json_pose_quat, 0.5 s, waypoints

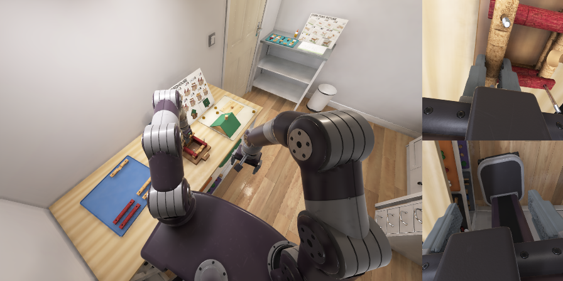R 349 34 250, 0 0 -100, 0 -100 0, 94. L 437 427 100, 0 0 -100, -16 -99 0, 21. Base. Head 26 55. Camera 8 35 889, 52 25 -82, 44 -90 0
{"right": {"position": [0.349, 0.034, 0.250], "rotation": [0.001, 1.000, 0.000, -0.001], "gripper": 0.094}, "left": {"position": [0.437, 0.427, 0.100], "rotation": [0.002, 0.997, -0.082, -0.001], "gripper": 0.021}, "base": [0.000, 0.000, 0.000], "head": [0.458, 0.954]}

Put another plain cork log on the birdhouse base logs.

{"right": {"position": [0.349, 0.034, 0.251], "rotation": [0.001, 1.000, 0.000, 0.000]}, "left": {"position": [0.437, 0.427, 0.080], "rotation": [-0.001, 0.997, -0.082, -0.003], "gripper": 0.036}}
